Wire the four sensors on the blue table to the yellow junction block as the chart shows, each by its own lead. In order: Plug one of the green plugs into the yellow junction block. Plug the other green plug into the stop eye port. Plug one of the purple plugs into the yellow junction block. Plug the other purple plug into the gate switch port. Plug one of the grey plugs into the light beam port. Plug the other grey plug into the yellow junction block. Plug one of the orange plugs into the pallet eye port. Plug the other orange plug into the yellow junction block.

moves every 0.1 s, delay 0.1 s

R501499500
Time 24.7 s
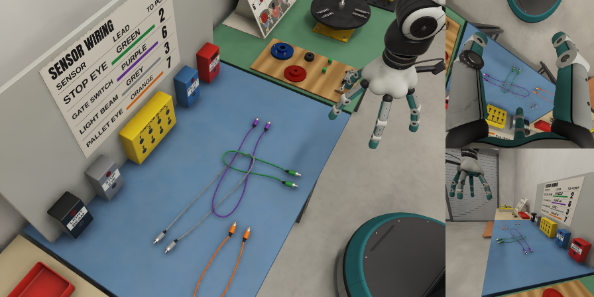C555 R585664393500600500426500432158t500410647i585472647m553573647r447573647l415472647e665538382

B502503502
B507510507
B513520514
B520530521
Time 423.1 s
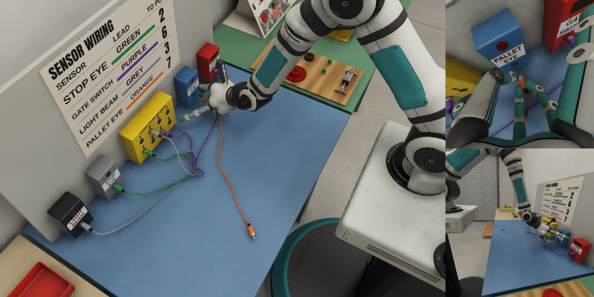C555 R486727462443563554566574484017t500484647i613463629m511513647r489513647l387463629e560596403

R498499501m474496488
Rr525496488
Rr526496488
hold
Rm474496487
R500499501m473496487
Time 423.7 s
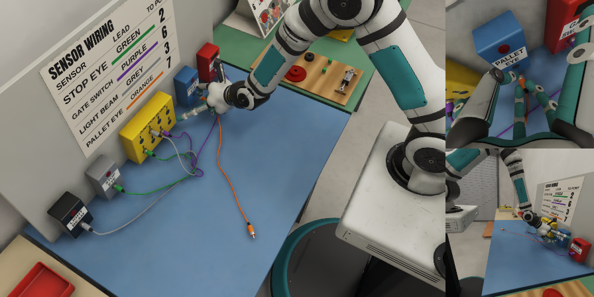C555 R486727462443562554566574484017t500484647i613463629m511513647r489513647l387463629e559596403

R499499502
R498499503r527496487
R497499503500499500500
R496499503
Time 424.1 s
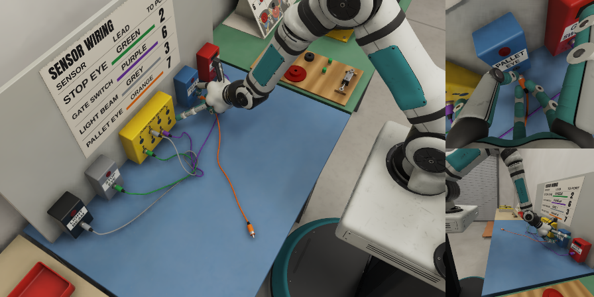C555 R484727463443563553566573484017t500484647i613463629m511513647r489513647l387463629e559597404

R496499503
R497498503m472496486r528496486
R498498503
R498499502
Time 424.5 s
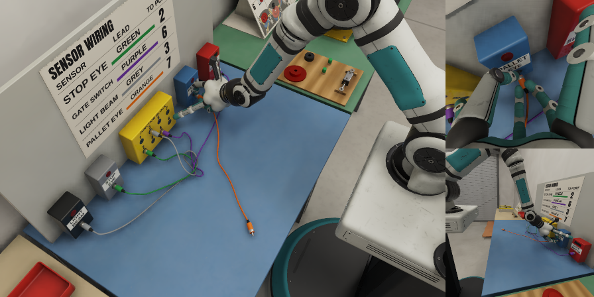C555 R482726464443563553566574484017t500484647i613463629m511513647r489513647l387463629e559597404

R498499502
R498498502m471496486r529496486
R498498502
R498498502m471496485r529495485
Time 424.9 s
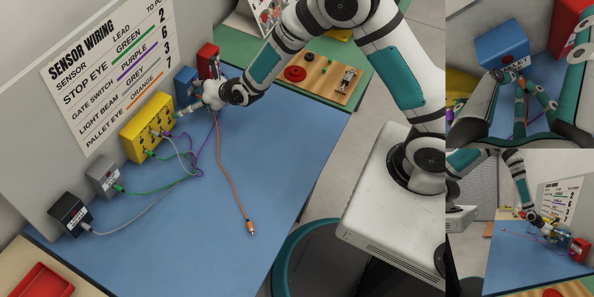C555 R482726465443563553566573484018t500484647i613463629m511513647r489514647l387463629e559598404

hold
hold
R500499502502499504500r530495485
R501499501504498507500m470495485
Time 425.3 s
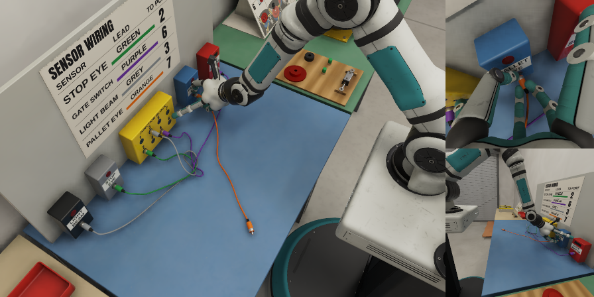C555 R482726465442561553565574485018t500484647i613463629m511514647r489514647l387463629e558598405

R501500500505497509500r530494484
R501499499506497509500m470494484
R500498500504498507500r531494484
R498498501
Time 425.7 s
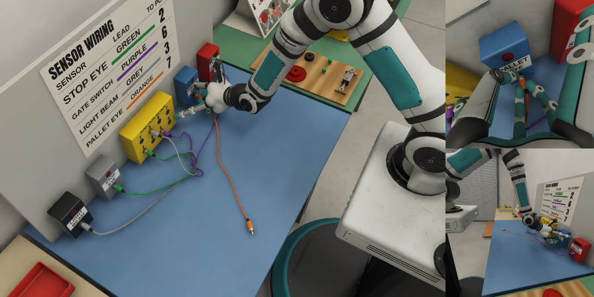C555 R482726465434551555557582492019t500484647i613463629m511514647r489514647l387463629e557601407

R496498502r531493483
R495497503m469493483
hold
Rm469492482r531492482
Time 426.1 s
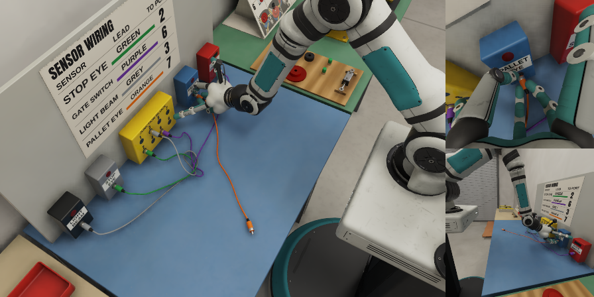C555 R482727465434552555557582492019t500484647i613463629m511515647r489514647l387463629e557601407

Rm468492482
Rm468491482
Rr532491482
Rm468491481r532491481
R497496503
R497495503m467490481
Rr532490480
R496495503m467490480
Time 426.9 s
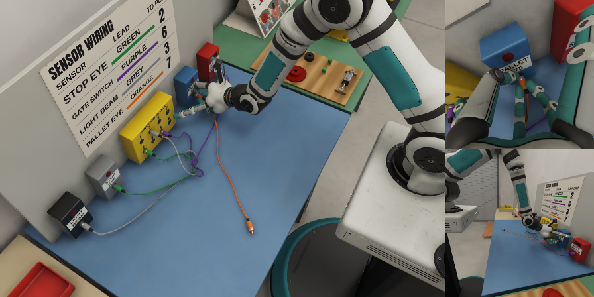C555 R482726465434552555557582492019t500484647i613463629m511515647r489515647l387463629e557601407

Rm467489480
hold
R496496503m467489479r533489479
Rm466489479
Rm466488479
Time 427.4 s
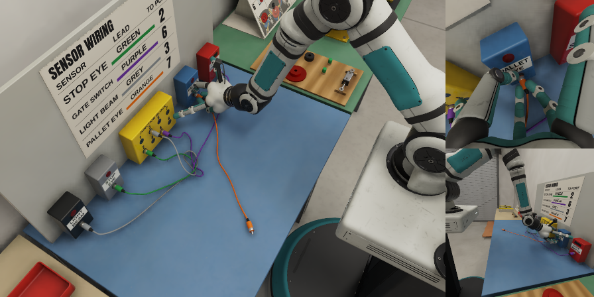C555 R482726465434552555557582491019t500484647i613463629m511514647r489514647l387463629e557601407

Rr533489478
R496495503m466488478r533488478
hold
R495495504m466487478
R494495504m465487477r534488477
R494495504
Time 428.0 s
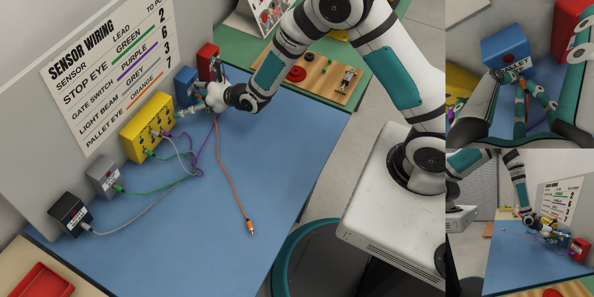C555 R481726465434552555557582491019t500484647i613463629m511514647r489514647l387463629e557601407

R495495504r534487477
Rr534487476
Rm465487476
Rm465486476
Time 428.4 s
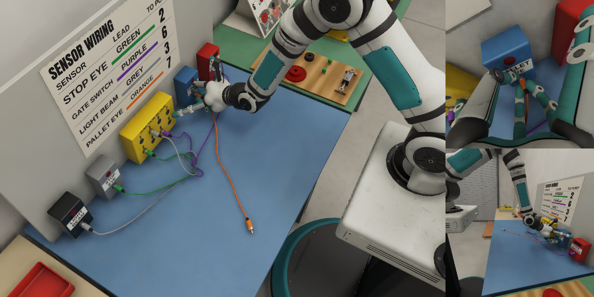C555 R481726465434552554557581491018t500484646i613463629m511514647r489514647l387463629e557601407

hold
Rt500499500m464486475r535486475
R496495503
R495495503
Rt500499501m464485475r535486474
R494496504m464485474r535485474
hold
Rt500498501r536485473
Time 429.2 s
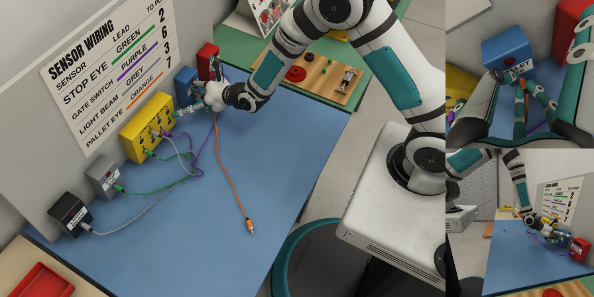C555 R481726465434552555557581491018t500485646i613463629m511514647r489514647l387463629e557601407

hold
Rm463485473
Rt500497501
R495496503r536484472
R497497502m463484472
R498498501
R500499500r537484472
R501499499t500497502r537484472
